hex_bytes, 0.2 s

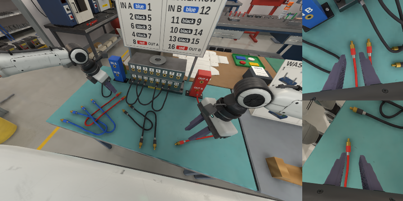R 170 430 157, -29 96 -4, -14 0 99, 33. L -236 438 428, 17 96 22, 80 0 -60, 33. Base. Head 10 52. Camera 1363, 0 79 62, 100 0 0

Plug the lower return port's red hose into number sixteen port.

8387978BD840801721BE9800800800800800800BE9800800800800800
